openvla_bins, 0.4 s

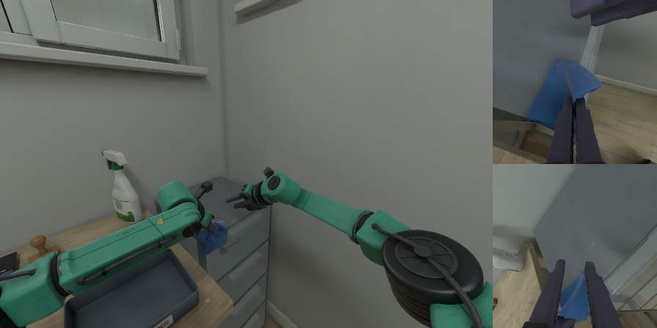R -46 135 643, -61 32 73, 70 65 30, 26. L -107 213 597, 23 58 78, 92 13 -36, 3. Camera 1323, 0 -94 -34

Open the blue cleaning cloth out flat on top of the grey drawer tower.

132 129 127 138 120 113 82 120 113 130 130 117 120 0
